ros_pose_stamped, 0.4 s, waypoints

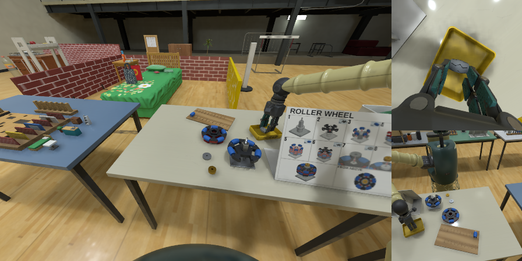R 760 -424 54, 0 0 -100, 94 34 0, 39. Base. Camera 138 -2 492, 80 -1 -60, -1 -100 0
pose: {position: {x: 0.7596, y: -0.4239, z: 0.0542}, orientation: {x: -0.573, y: -0.819, z: -0.001, w: 0.002}}
gripper: {position: 0.0388}
base: {forward: 0.0000, left: 0.0000, turn_left: 0.000}

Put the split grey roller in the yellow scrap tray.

pose: {position: {x: 0.7587, y: -0.4229, z: 0.0414}, orientation: {x: -0.573, y: -0.820, z: -0.002, w: 0.001}}
gripper: {position: 0.0257}
base: {forward: 0.0001, left: 0.0000, turn_left: 0.000}
